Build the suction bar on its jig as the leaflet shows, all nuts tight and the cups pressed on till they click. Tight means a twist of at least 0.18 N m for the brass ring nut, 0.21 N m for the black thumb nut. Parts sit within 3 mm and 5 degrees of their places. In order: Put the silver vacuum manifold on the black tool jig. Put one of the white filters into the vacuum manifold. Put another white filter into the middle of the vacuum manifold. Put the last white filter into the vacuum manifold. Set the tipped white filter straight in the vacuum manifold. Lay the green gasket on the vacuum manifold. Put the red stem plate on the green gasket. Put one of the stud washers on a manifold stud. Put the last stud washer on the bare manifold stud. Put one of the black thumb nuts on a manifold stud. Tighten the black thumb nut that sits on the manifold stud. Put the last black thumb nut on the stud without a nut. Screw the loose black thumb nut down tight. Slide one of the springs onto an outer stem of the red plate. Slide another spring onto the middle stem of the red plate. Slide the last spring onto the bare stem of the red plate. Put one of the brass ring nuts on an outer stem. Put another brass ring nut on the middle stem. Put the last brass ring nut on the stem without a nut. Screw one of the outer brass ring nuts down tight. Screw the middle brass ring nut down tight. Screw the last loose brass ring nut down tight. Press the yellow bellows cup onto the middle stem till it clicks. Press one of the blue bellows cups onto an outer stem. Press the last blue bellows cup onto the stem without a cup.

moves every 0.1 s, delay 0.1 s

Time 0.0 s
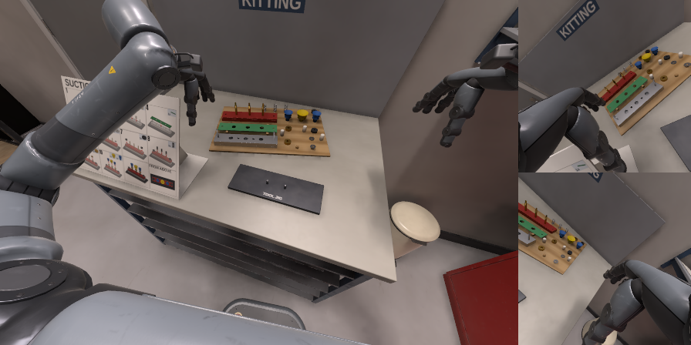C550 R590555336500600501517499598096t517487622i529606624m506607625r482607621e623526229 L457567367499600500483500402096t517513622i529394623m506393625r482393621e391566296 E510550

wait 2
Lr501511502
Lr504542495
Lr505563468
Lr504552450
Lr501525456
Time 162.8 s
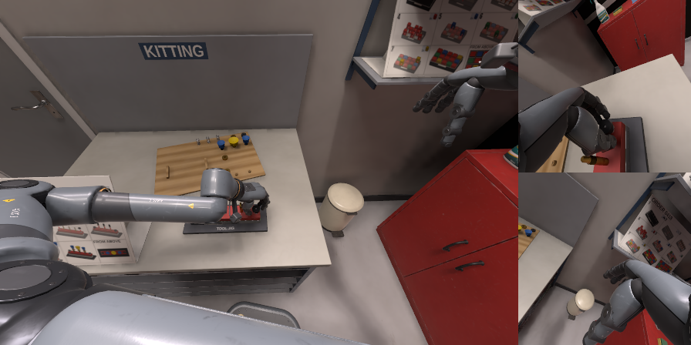C550 R590555336500600501517499598096t517487622i529606623m506607625r482607621e623526229 L494641332499600499421498438031t517477624i526429625m506429625r487460566e391574292 E510550

L501499502501445500500e532550493
L500499502501445500500t500498500i500502500m500501500
L500500501501445501500t500494500i499506500m500505500
L500500500501446501500e555538498
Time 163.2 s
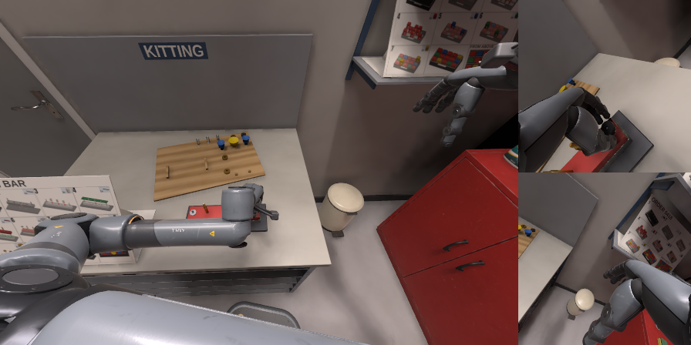C550 R590555336500600501517499598096t517487622i529606623m506607625r482607621e623526229 L494641333500600499491499400031t517477624i526429625m506430625r487460566e403595287 E510550

L501499500501463502500t500499500i500505500m500505500
L501499501501487502500t501493498i500502499m500501499
L500500501500515501500t502486496i500505498m500504498r500500497
L499500500500539500500t502481495i500506498m500505498
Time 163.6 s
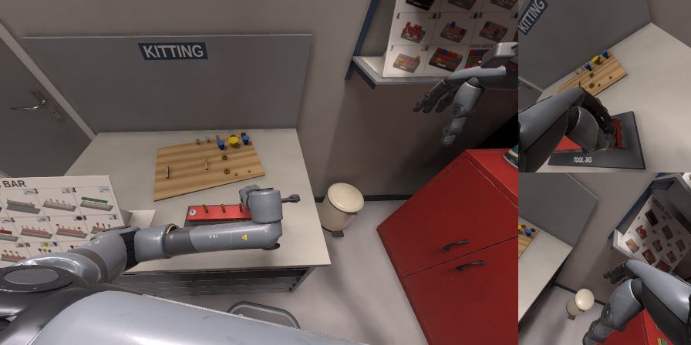C550 R590555336499600501517499598096t517487622i529606623m506607625r482607621e622526230 L494641333499600500542500409023t516475624i525435625m506435624r487460566e418606287 E510550

L498499500500551500500t503478493i499508498m500507497r500500497e449461504
L498498500501555500500t502474491i499509497m500509496r500500497
L499499500500556500500t501477492r500500497
L499499500500555499500i499511496m500510496r500500497e467449507
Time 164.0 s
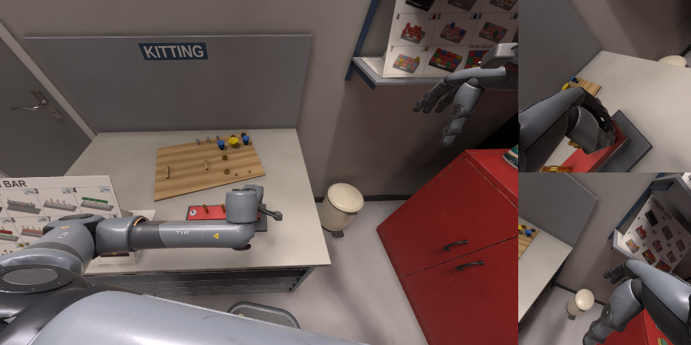C550 R590555336500600501517499598096t517487622i529606623m506607625r482607621e623526230 L494641332499600500475500403018t518471623i525437624m506436623r487460563e400592288 E510550

L499499500500553499500t500479493i499511497r500500497
L499499499499552499500t500480493i499510497m500509497
L499499499499548499500t500481494i499509497r500499498
L499499500499543499500t500483495i499508498m500509497r500499498
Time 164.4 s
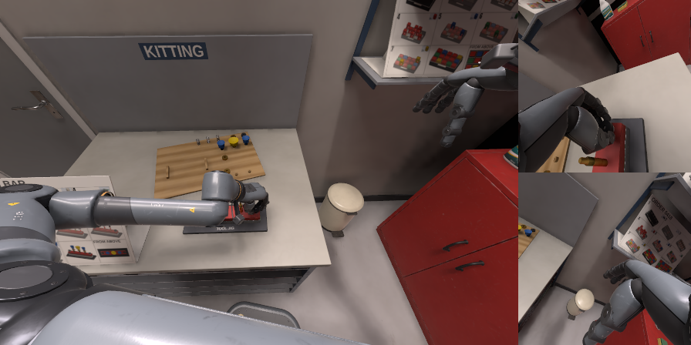C550 R590555336500600501517499598096t517487622i529606623m506607625r482607621e623526229 L494641332498600500413499450018t517470623i525437624m506435624r487460559e390571293 E510550

L498499500500539500500t500484495m500508497
L498499500500538500500i499507498r500499499
L499499500499539500500t500486496m500507497
L499499500499540500500t501487497r500499499
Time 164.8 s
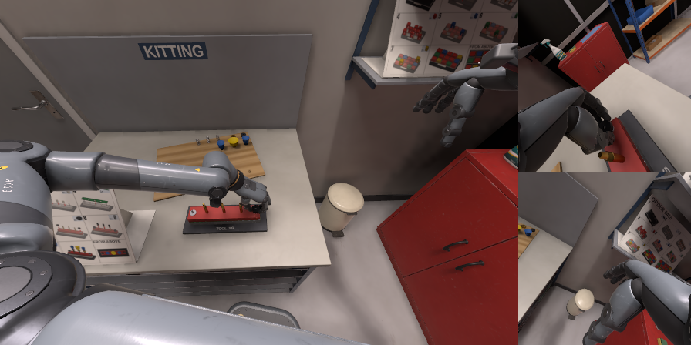C550 R590555336500600501517499598096t517487622i529606623m506607625r482607621e622526229 L493641332499600501400499508018t516470623i525437624m506435624r487459557e395557304 E510550

L499499500499545500500i500507498
L499499500499551500500
L499499499499554500500i500506498m500507498
L500499499500555500500t501488497e542505521
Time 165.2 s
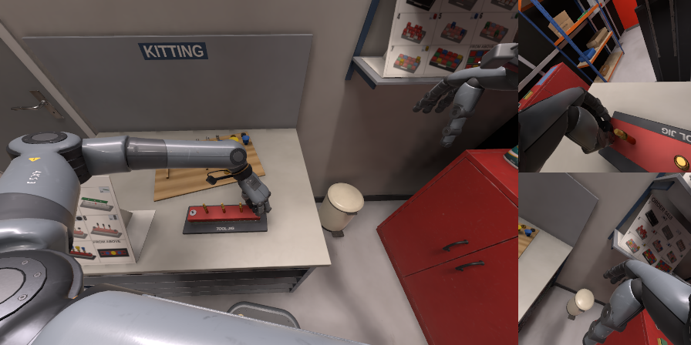C550 R590555336500600501517499598096t517487622i529606623m506607625r482607621e623526229 L493641332499600501427499568018t516471623i525437624m506435624r486458556e407560312 E510550

L500499500500555500500
L500499500500555501500t501488497i500504499m500506498
L500499499500554501500t501489497m500505498e540499512
L500499499500554501500t501490497i500503499
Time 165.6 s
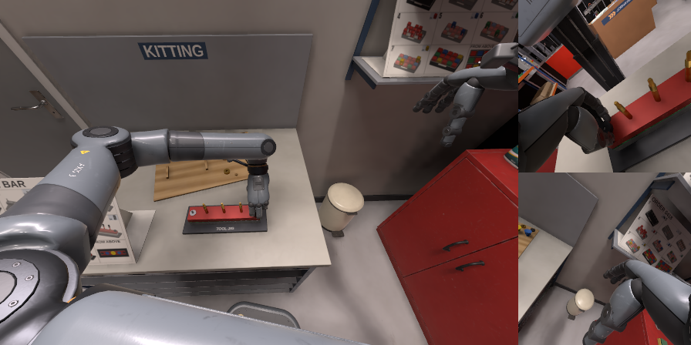C550 R590555336500600501517499598096t517487622i529606623m506607625r482607621e622526229 L493641332500600500501500600018t516471624i525437624m506435624r486458556e424563319 E510550

L500500499500554500500t500496499i500501500m500502500
L500500499500553500500t499500500i500499500m500499500e525489506
L500499499501536501500t500501500m500498500
Lt500501500i500498500m500497500
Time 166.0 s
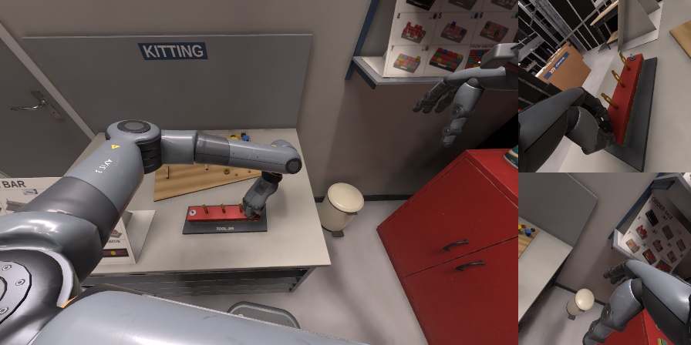C550 R590555336500600501517499598096t517487622i529606623m506607625r482607621e622526229 L493641333500600499573500569020t516473624i525437624m506435624r486458556e437560322 E510550

Lt500501500i500497500m500497500
Lt499504499i500495500m500495500r500500501
Li500495500m500497500r500501505
hold
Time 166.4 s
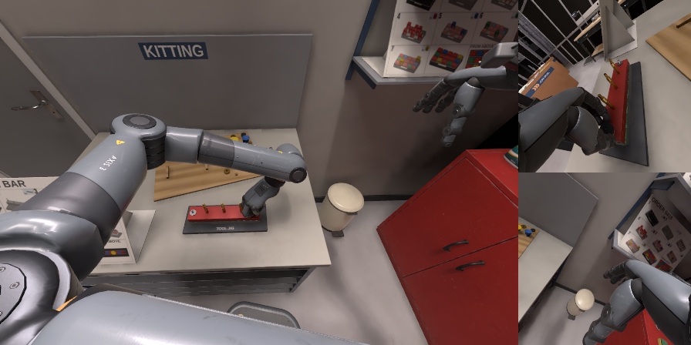C550 R590555336500600501517499598096t517487622i529606623m506607625r482607621e623526229 L493641333499600500581501559027t517476624i525434624m506431624r486458556e439559323 E510550

L500500500t500501500i500498500r500501505
L499501500500499500500t501499500r500501505
L499501500500496500500i500499500r500501505
L500500500500479500500
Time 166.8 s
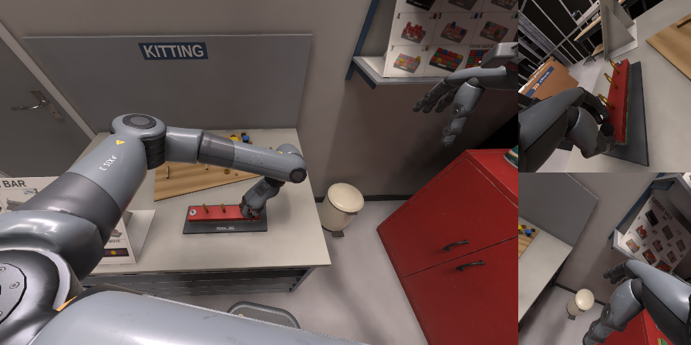C550 R590555336500600501517499598096t517487622i529606623m506607625r482607621e622526229 L493641333499600500580501560032t516478623i526430624m506430624r487459563e439559323 E510550

L500500500500459499500m500499500e486503498
L499500499500449500500r500500501
L498499499500446500500
L499499499500446500500e464501491
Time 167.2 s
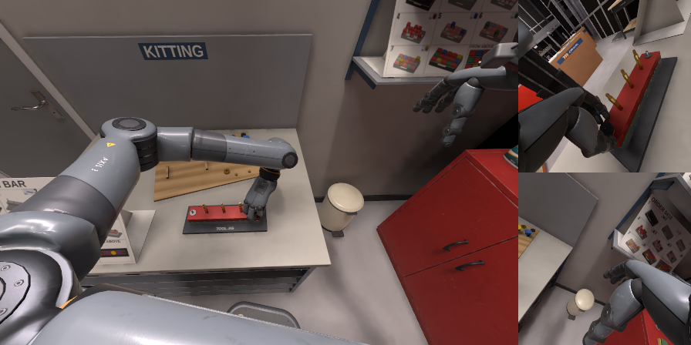C550 R590555336499600501517499598096t517487622i529606623m506607625r482607621e622526229 L493641332499600501540500591032t517477623i526429624m506429624r487460566e433560322 E510550

L499500499500445499500
L500500499500446499500e459495486
L500499499500445500500
L500499499500446500500
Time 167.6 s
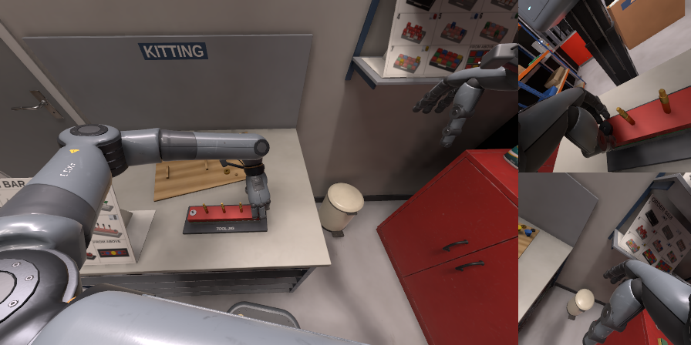C550 R590555336499600501517499598096t517487622i529606623m506607625r482607621e623526229 L493641332499600501461499592032t517477623i526429624m506429624r487460567e417560317 E510550

L500500499500446499500e461488478
L500501499500451499500
L500500499501458499500
L501500499501462499500e479496483
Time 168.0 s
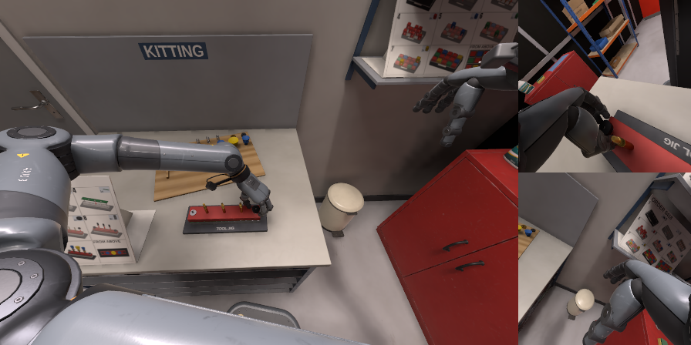C550 R590555336500600501517499598096t517487622i529606623m506607625r482607621e623526229 L493641332498600500407498538032t517477623i526429624m506429624r487460567e401555309 E510550

L501499499500463499500e480511480
L501500498500464499500t501501501
L500500499501463499500
L500500499502458500500
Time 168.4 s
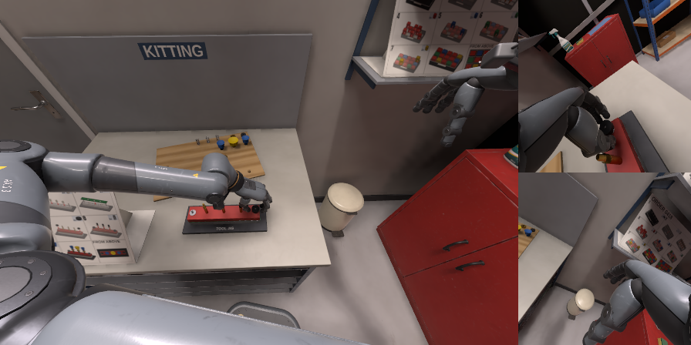C550 R590555336499600501517499598096t517487622i529606623m506607625r482607621e622526229 L493641332498600499401498483031t517477623i526429624m506429624r487460567e393558301 E510550

L501500500502451500500
L502499501502447499500
L501499502502446499500
L501499502501446500500
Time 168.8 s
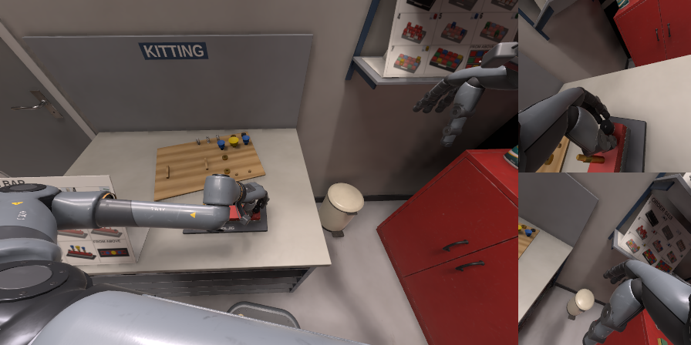C550 R590555336500600501517499598096t517487622i529606623m506607625r482607621e623526229 L494641332499600499435498424032t517478624i526429624m506429624r487460567e392577292 E510550

L500500501501445500500t500497500m500501501e541547499
L500500501501445501500t500494500i500503501m500504501
L500499501501447501500t500494499m500505500
L500499499501465501500t500499499i500504500m500506499
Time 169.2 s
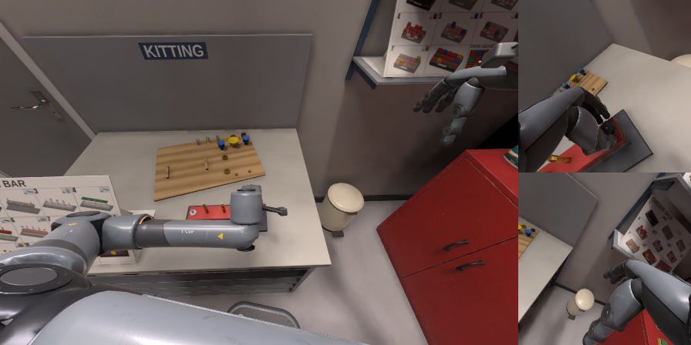C550 R590555336500600501517499598096t517487622i529606623m506607625r482607621e623526229 L494641333500600500511500401030t517476624i526430624m506430625r487460567e408597290 E510550

L501499500501490502500t501496499i500502499m500502499
L500500501500518501500t502486497i500505498m500505498r500500498e483485506
L500500500500541500500t503473492i499511497m500510496r500500497
L499499500500552500500t505462484i499517495m500515493r500500497
